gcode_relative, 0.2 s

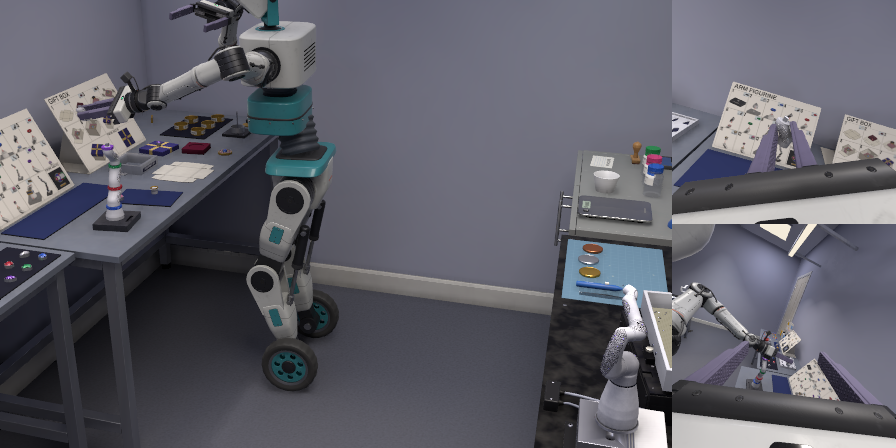R 322 89 544, 28 96 -7, 94 -26 21, 128. L 543 456 321, 97 -5 -25, 5 -91 40, 23. Base. Camera -730 2825 1041, 18 -90 -39, -98 -20 0

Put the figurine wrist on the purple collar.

T2 G91 G1 X0.0 Y0.0 Z0.0 A0.0 B0.0 C0.0 S0.0
M100 (base) 0.0 0.0 5.3
